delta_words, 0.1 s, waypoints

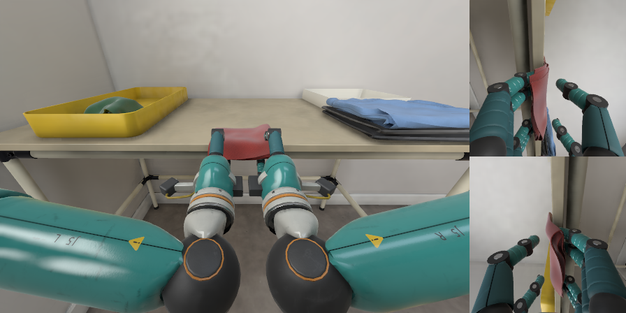R 68 149 317, 1 -10 100, 0 100 10, 26, tips 0 -22 145, 12 21 147, -12 22 147. L -29 150 318, 1 -10 99, 0 -99 -10, 25, tips 0 22 145, 12 -21 146, -12 -21 146. Base. Head 0 29. Camera 156, 0 48 88, 100 0 0

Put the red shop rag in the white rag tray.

R up 2 tipaway 0 close 1t500500500i500500500m500500500 L up 2 tipaway 0 open 1t500500500i500501499m500501499 B501500500 E500505
